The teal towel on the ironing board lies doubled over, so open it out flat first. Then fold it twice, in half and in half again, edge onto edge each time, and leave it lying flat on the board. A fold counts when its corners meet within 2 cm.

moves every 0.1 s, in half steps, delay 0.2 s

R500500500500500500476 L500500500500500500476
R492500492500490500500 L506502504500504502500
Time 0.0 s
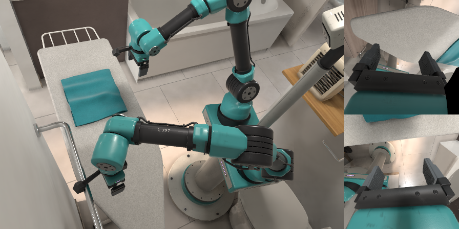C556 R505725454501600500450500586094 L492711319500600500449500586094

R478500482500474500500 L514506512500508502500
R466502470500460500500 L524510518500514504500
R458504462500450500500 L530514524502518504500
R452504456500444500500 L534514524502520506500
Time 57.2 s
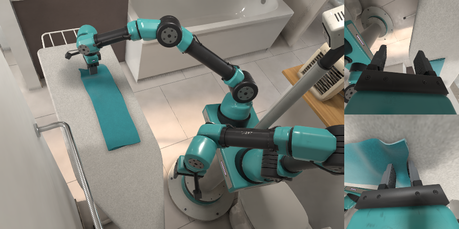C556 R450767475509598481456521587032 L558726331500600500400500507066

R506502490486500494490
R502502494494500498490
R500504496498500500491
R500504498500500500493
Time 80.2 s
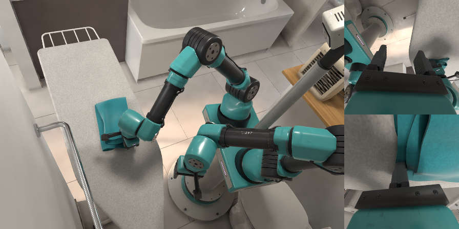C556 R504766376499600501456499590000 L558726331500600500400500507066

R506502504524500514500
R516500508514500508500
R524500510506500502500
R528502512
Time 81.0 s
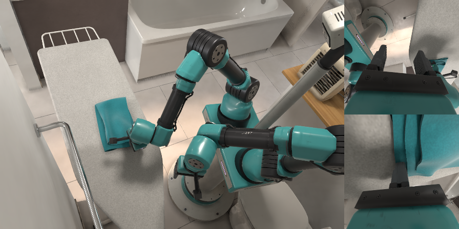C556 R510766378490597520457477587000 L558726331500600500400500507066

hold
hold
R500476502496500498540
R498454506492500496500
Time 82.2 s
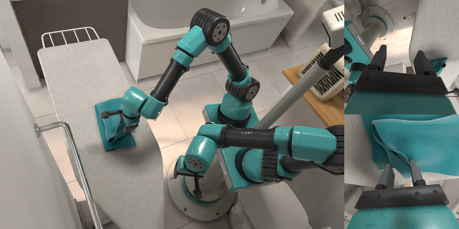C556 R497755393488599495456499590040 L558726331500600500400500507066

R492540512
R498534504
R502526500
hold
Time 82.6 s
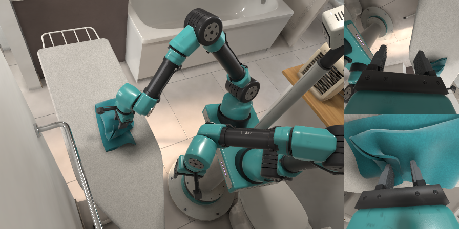C556 R492761399487599493456500590040 L558726331500600500400500507066

hold
hold
R502510502
R504500500504498500500
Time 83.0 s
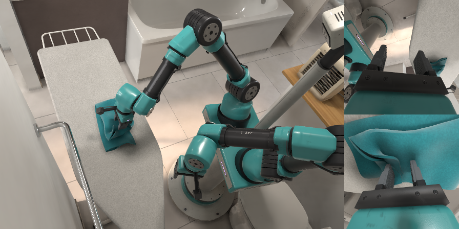C556 R492761399488599492457501590040 L558726331500600500400500507066

R506496494
R506492488
R508492484
R508496484
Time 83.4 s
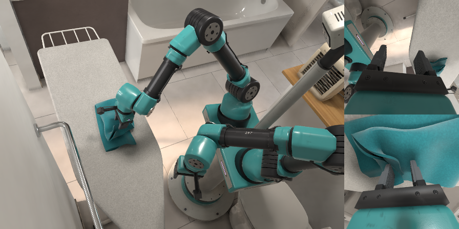C556 R493760398488599493456501590040 L558726331500600500400500507066

R506498490
hold
hold
hold
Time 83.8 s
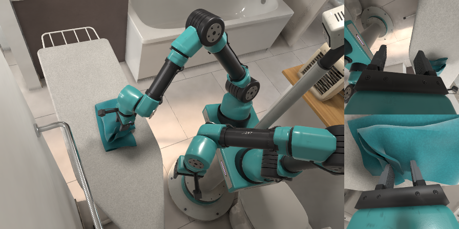C556 R494759395488599494456500590040 L558726331500600500400500507066

hold
R506500494
R514500490
R516502488
R514504488
R512506490
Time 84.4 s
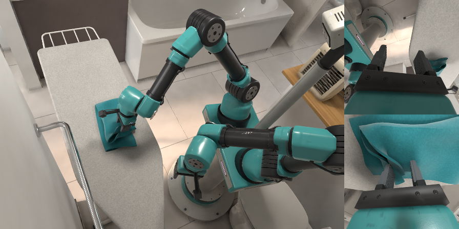C556 R496759394488599494456500590040 L558726331500600500400500507066

R510506492
hold
R502500498
hold
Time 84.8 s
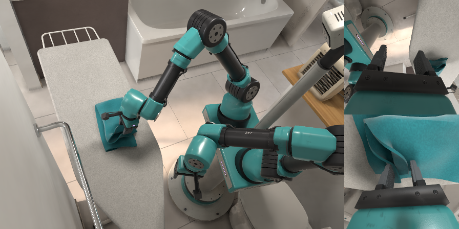C556 R499760392488599494456500590040 L558726331500600500400500507066

hold
hold
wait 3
R508494502
R516490506
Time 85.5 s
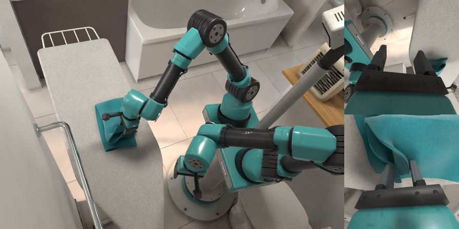C556 R499760392488599494456500590040 L558726331500600500400500507066

R518492508
R516496506
R508498504
hold
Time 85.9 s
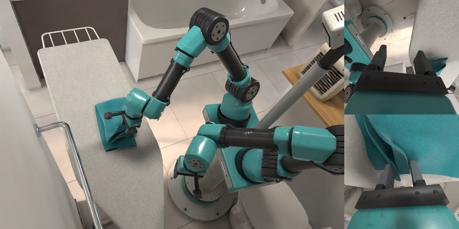C556 R501758393488599494456500590040 L558726331500600500400500507066

hold
hold
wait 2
R506500492500500500460
R510500482
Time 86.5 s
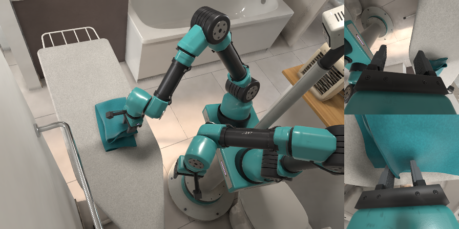C556 R502758394488599494456500590040 L558726331500600500400500507066

R510500480
R506500484
R504500490
hold
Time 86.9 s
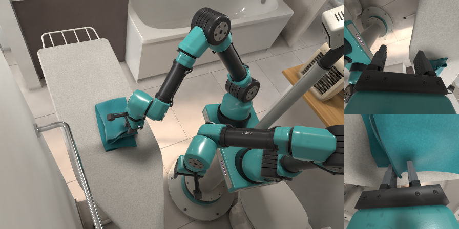C556 R504758391488599494456500590022 L558726331500600500400500507066

hold
hold
hold
R500500494508502504500
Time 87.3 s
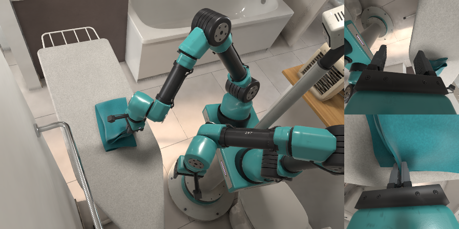C556 R505758389488599494456500590005 L558726331500600500400500507066

R502500486518502506500
R504500478526502508500
R504500476532502510500
R504500476534502512500
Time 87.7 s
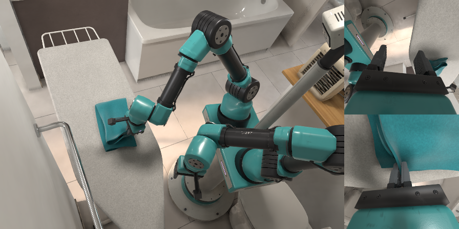C556 R505758387485599503457491590005 L558726331500600500400500507066

R502500476534502514500
R502502478532502514500
R502506478532502514500
R502510478534502514500
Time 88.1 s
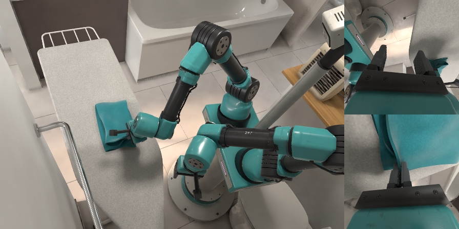C556 R506758382476593527460465585005 L558726331500600500400500507066

R502512480534502514500
R502514484528502512500
R502510488522502508500
R502506492512502504500
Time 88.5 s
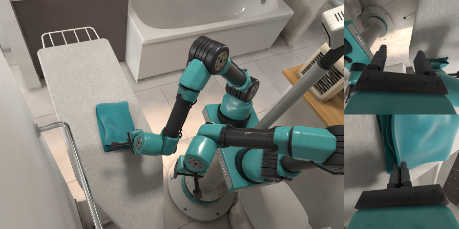C556 R506760378468581549466442574005 L558726331500600500400500507066

R500502496504500502500
R500500500
hold
hold
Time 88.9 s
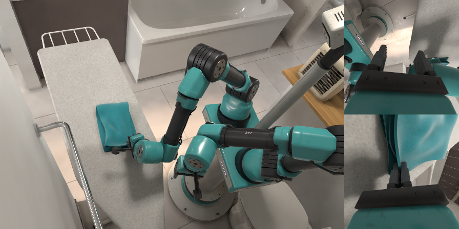C556 R506761377466576555469436570005 L558726331500600500400500507066

R500496500496500498500 L512498490500508500500
R500488502494500496500 L526494480500516500500
R500482502492500496500 L538488472500520500500
R500480502490500496500 L542488468500524500500
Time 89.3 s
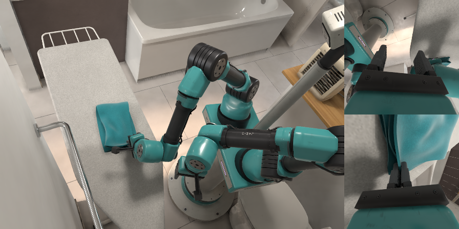C556 R506760377467578553468438571005 L560725329500600500401500511066

R502474498492498496500 L546486466500526500500
R502472496494498496500 L546488466500526500500
R506472490496500498500 L544488466500524500500
R506478486 L540488470500522500500
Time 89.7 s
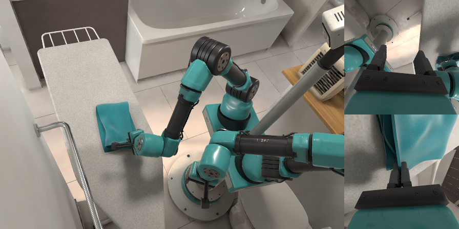C556 R506755377469582548465443575004 L569723323499600500404500529066

R508508484506502502500 L524492480500514500500
R506538488512502506500 L508498494
R504546490514500506500
R504536494512500506500
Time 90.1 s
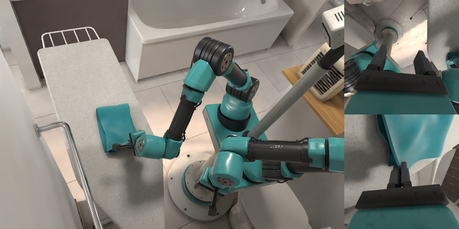C556 R508755374469581550466442574004 L576721317499600500409499541066

R502520496
R500506498
hold
hold
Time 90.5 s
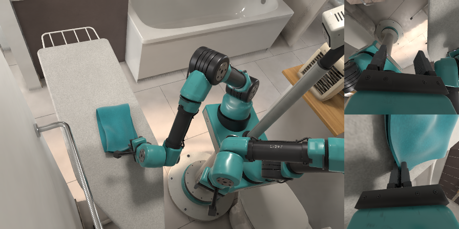C556 R508761373466576555469436570005 L576721317499600500409499541066

hold
R500500500500500500540
R500500500500500500540
R500500500500500500540
R500500500500500500540
R500500500500500500540
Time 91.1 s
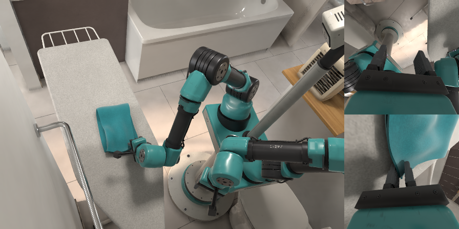C556 R508761373466576555469436570020 L576721317499600500409499541066

R500500500500500500540
R500500500500500500540
R500500500500500500534
hold
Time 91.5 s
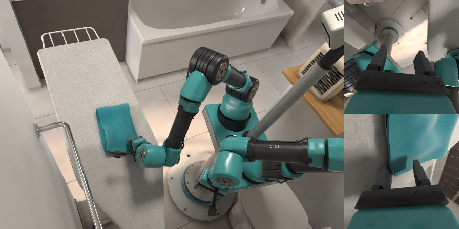C556 R508761373466576555469436570056 L576721317499600500409499541066

hold
hold
R504516492
R504516494 L500500500
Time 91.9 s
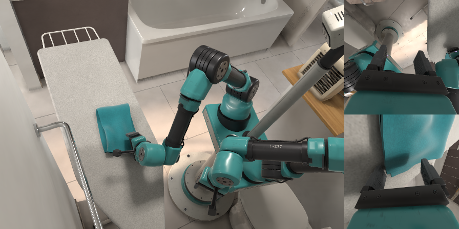C556 R508759374466576556468435569087 L576721318499600500409499541066

hold
R508504486494500498500
R516484472490502494500
R520462470482502488500
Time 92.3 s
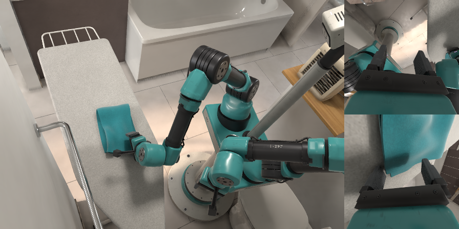C556 R508759373466576556468435569087 L576721317499600500409499541066

R516446484474500484500 L500500500
R514448494468500482500
R512454496466500482500
R510462500468500484500
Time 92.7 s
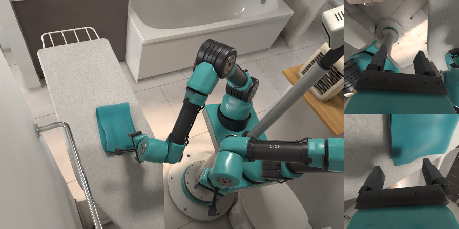C556 R512751368474586544462450578090 L576721317499600500409499541066

R510464508468500482500
R508468522468500480500
R506472536470500480500
R504478544472500482500
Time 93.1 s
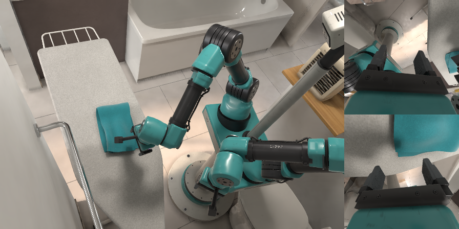C556 R514742369487597521457475587090 L576721317499600500409499541066

R502484544476500486500
R502490532484500490500
hold
R500498502
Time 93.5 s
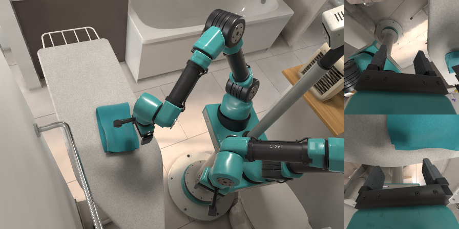C556 R515738378499600501456498590090 L576721317499600500409499541066

hold
hold
hold
R498502500500486502465
R498502500500470504500
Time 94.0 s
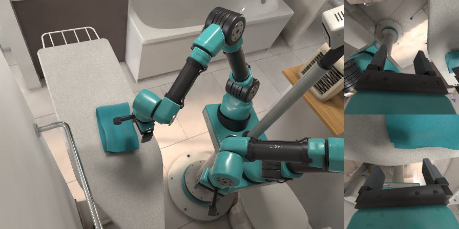C556 R515738379500600500456500590090 L576721317499600500409499541066

R496500500500460506500
R496500498498452506500
R496502498500446508500
R496504498500446510500
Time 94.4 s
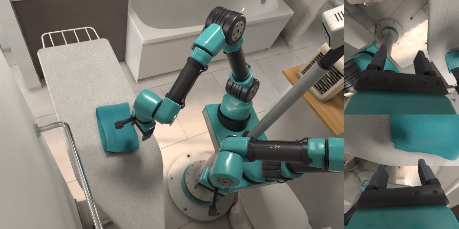C556 R514738379497600499436498577068 L576721317499600500409499541066

R496506498502448508500
R496506498502448508500
R496508498502448510500
R496510498504448510500
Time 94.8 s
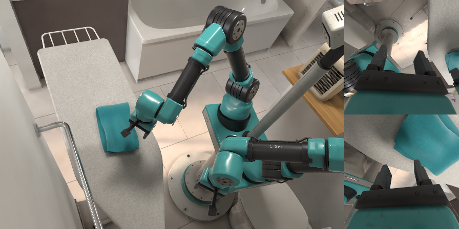C556 R513739379492600498411494545055 L576721317499600500409499541066

R496514498504448510500
R496516498504448510500
R494522498506448510500
R496534496506448510500
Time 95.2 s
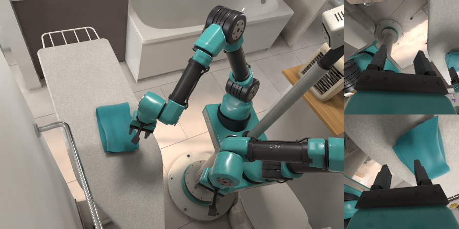C556 R513742378486599495401486507055 L576721317499600500409499541066

R496556498506458510500
R498576498504470508500
R498576498502484504500
R500564500
